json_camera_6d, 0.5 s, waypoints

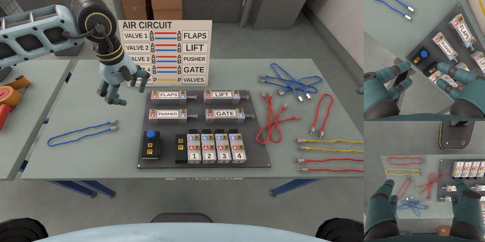R 464 -54 362, 0 54 84, -100 0 0, 112, tips 19 -66 131, 19 66 131, -19 66 131, -19 -66 131. L -155 -77 506, 5 53 85, 69 -63 35, 44, tips 19 28 113, 19 -31 116, -19 -31 116, -19 31 116. Base. Head 0 57. Camera 1479, 0 -54 -84
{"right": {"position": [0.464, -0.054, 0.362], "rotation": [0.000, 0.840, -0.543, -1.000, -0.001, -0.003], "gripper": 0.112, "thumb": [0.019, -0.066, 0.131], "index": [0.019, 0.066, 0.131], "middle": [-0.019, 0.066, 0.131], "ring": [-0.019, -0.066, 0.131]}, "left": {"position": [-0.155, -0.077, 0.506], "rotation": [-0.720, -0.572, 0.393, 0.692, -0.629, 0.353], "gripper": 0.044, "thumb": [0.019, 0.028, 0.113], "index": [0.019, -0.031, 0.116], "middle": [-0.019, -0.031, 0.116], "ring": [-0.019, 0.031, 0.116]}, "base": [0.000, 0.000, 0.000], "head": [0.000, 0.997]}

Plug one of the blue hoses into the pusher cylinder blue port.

{"right": {"position": [0.464, -0.054, 0.362], "rotation": [0.000, 0.839, -0.543, -1.000, -0.001, -0.001], "gripper": 0.112, "thumb": [0.019, -0.066, 0.131], "index": [0.019, 0.066, 0.131], "middle": [-0.019, 0.066, 0.131], "ring": [-0.019, -0.066, 0.131]}, "left": {"position": [-0.276, -0.045, 0.606], "rotation": [-0.996, 0.065, 0.062, -0.024, -0.861, 0.508], "gripper": 0.027, "thumb": [0.019, 0.022, 0.110], "index": [0.019, -0.022, 0.109], "middle": [-0.019, -0.022, 0.109], "ring": [-0.019, 0.022, 0.109]}, "base": [0.000, 0.000, 0.000], "head": [-0.002, 0.996]}
